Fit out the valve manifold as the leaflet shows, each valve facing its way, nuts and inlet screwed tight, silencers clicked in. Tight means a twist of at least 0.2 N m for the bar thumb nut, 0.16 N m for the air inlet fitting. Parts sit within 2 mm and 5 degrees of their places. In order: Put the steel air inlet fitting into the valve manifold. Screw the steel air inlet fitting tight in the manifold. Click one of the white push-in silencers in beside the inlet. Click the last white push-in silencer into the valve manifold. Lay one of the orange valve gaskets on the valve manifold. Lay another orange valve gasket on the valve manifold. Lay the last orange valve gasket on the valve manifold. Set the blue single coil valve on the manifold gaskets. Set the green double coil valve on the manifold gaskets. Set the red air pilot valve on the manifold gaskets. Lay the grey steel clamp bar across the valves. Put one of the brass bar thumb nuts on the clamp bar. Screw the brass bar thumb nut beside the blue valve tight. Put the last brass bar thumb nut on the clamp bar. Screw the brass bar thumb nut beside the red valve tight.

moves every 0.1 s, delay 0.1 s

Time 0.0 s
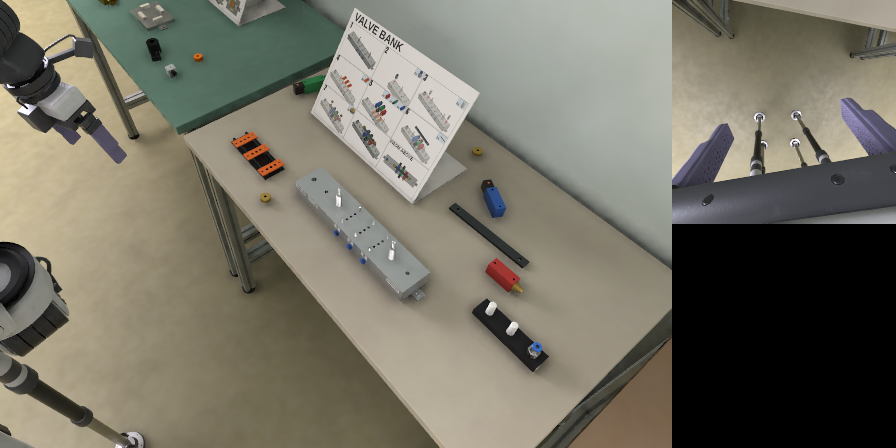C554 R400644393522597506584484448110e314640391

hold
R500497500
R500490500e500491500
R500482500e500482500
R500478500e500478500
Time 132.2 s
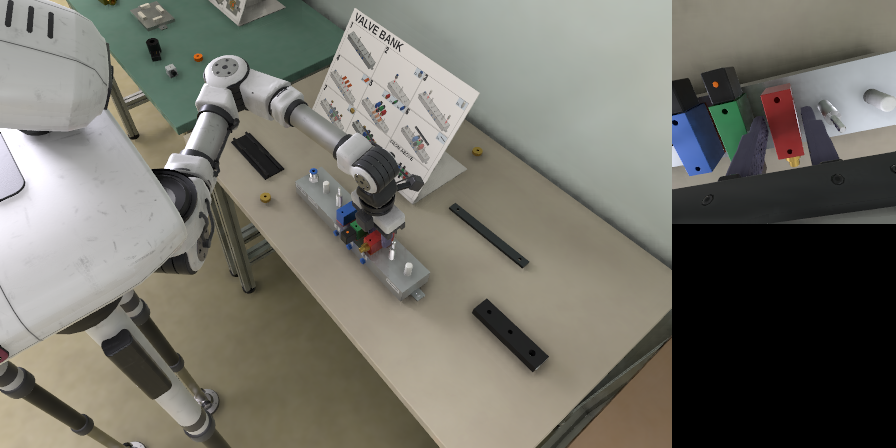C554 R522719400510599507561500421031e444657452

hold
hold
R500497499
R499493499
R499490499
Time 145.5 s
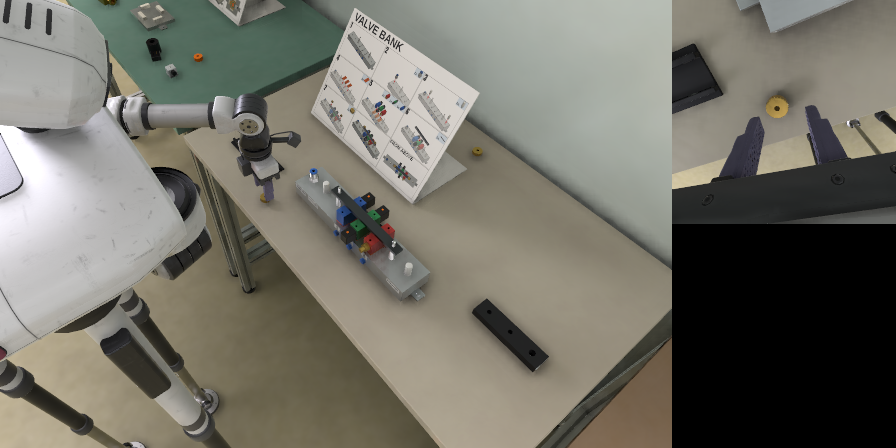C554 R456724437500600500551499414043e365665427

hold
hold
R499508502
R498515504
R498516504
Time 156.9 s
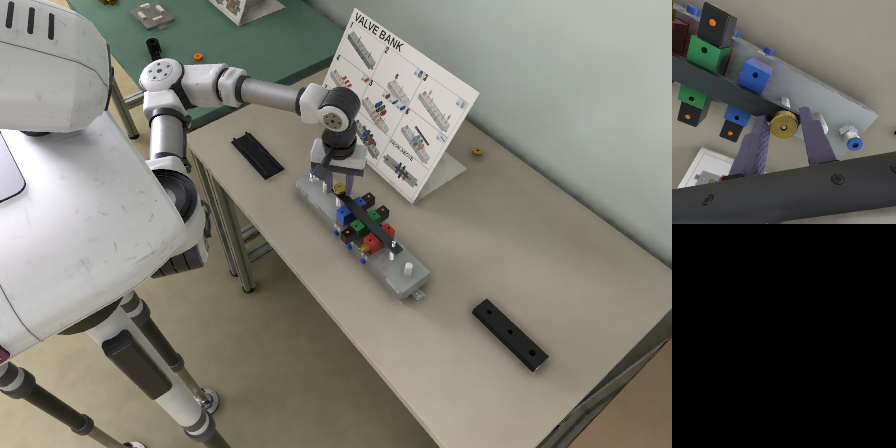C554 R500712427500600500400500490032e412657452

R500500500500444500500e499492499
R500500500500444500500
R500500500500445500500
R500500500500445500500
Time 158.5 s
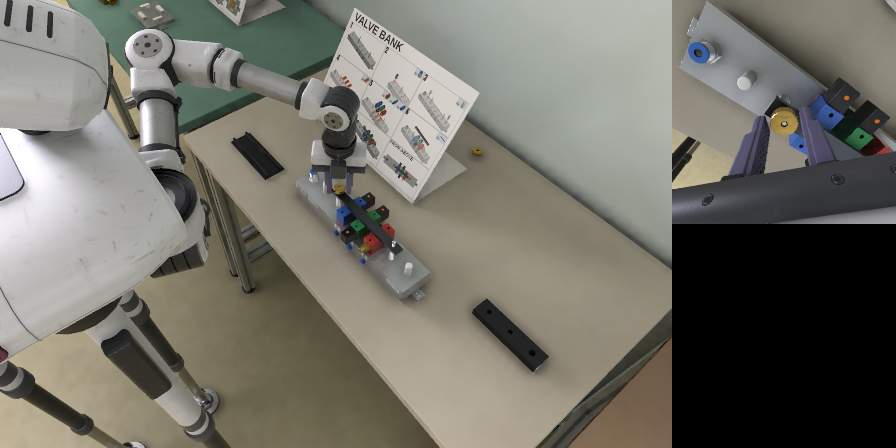C554 R500711427500600500599500515032e412639447

R500500500500444500500e500505502
R500501500500448500500
R500500500500467500500
hold
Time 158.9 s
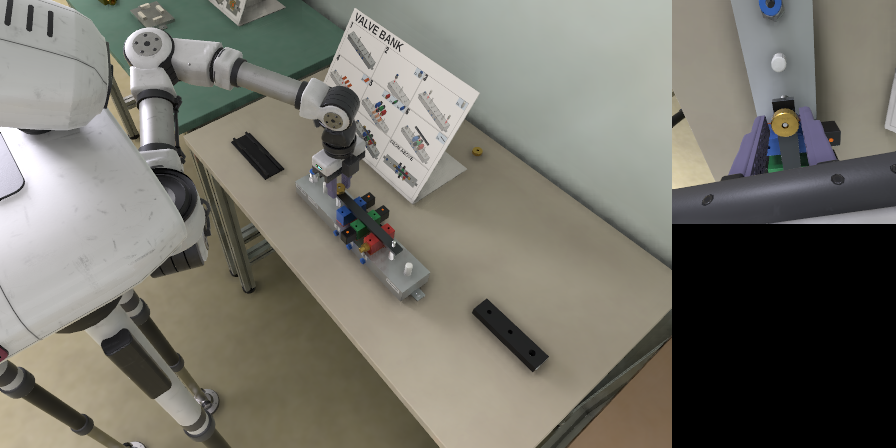C554 R499712427500600500561500579032e412638447

hold
R500500500500500500468
hold
hold
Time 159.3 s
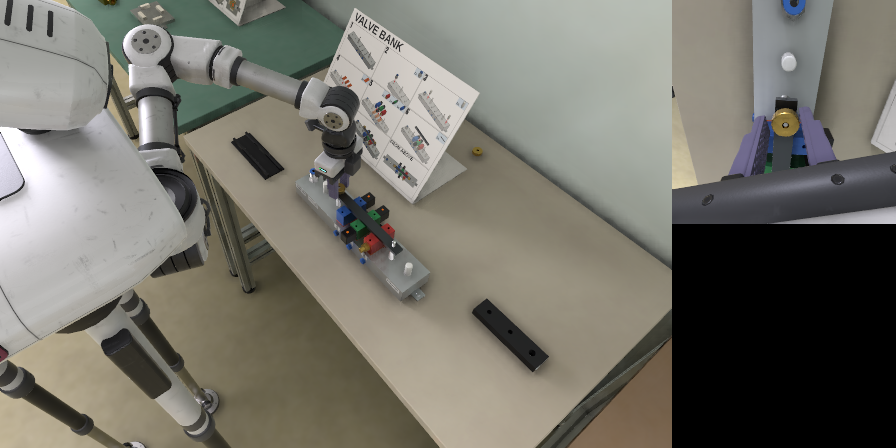C554 R500711427500600500558500582026e412638447

hold
R499500499500504500500
R499500499500523500500
R499500499500544501500
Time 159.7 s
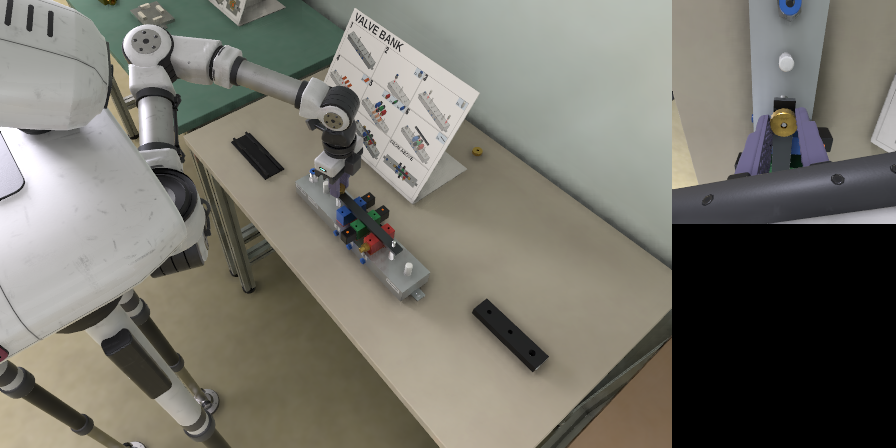C554 R500711428500600500568500574024e412639447

R499500499500555501500e500519506
R499500499500557500500
R499500498500557500500
R499500498500557500500
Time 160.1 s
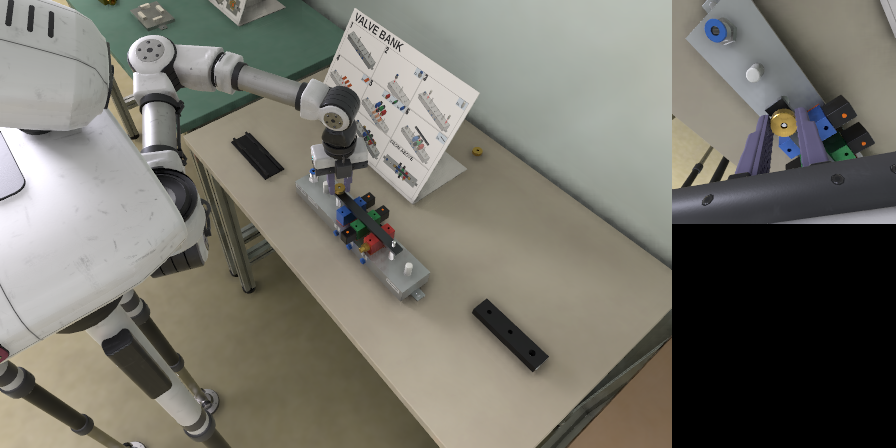C554 R500711428500600500600500502024e412646449

R499500498499558500500
R499500499499558500500
R499500499500557500500
R499500499500557500500
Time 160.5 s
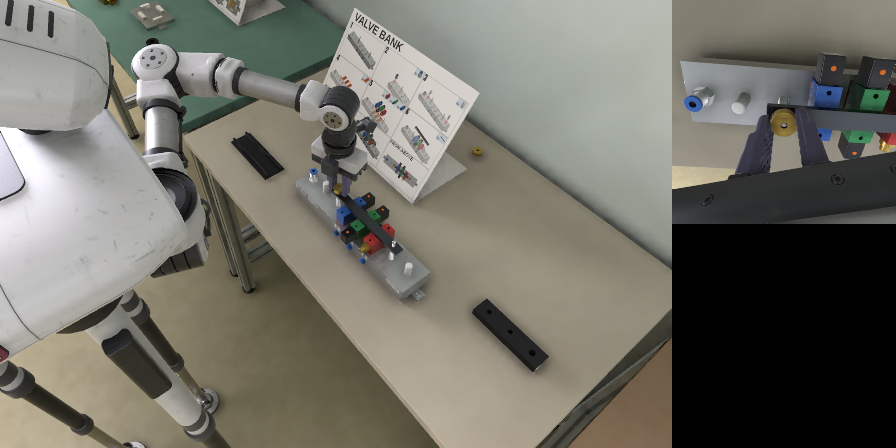C554 R500711428500600500569500427024e412651451

R499500499500557501500
R499500499500557501500e501515503
R499500499500557500500
R499500499500557500500
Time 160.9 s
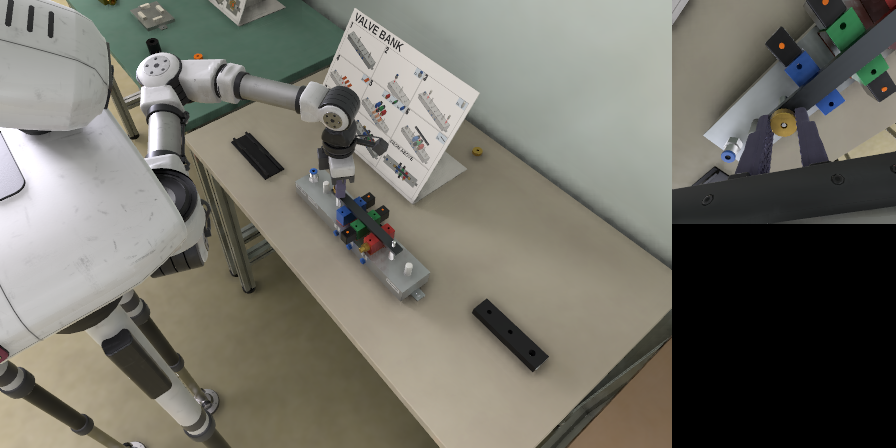C554 R500711428500600500493500400024e412657452

R499500499500558500500
R499500499500558501500
R499500499500557501500
R499501499500557500500
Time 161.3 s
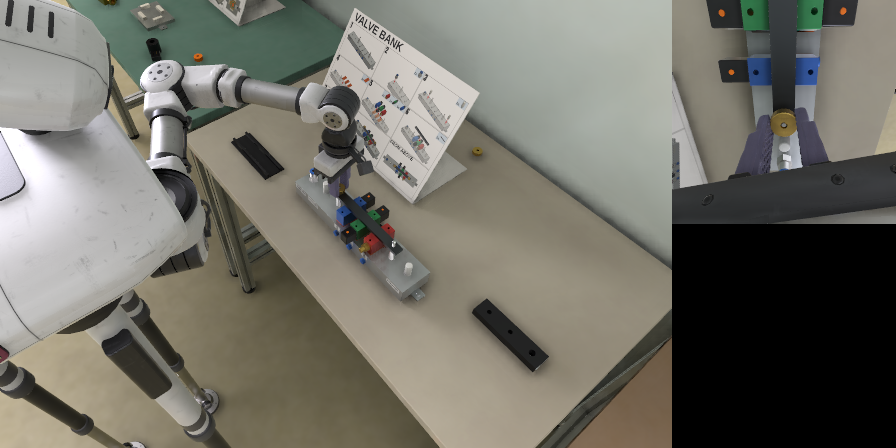C554 R500711428500600500422500438024e413661452

R499501499500557500500
R499501499500557500500
R499501499500557500500
R499500499500558500500
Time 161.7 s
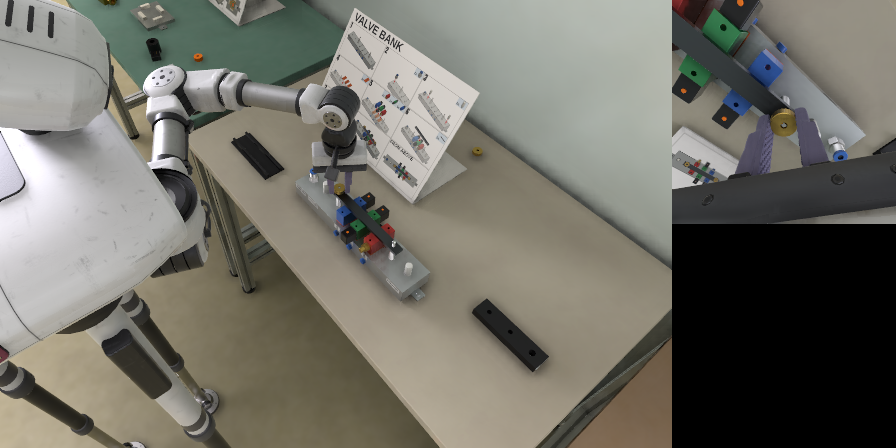C554 R500711428500600500401500515024e413664452

R499500499500558500500e500501500
R499500499500557500500e500491499
R499501499500557500500
R499501499500557500500
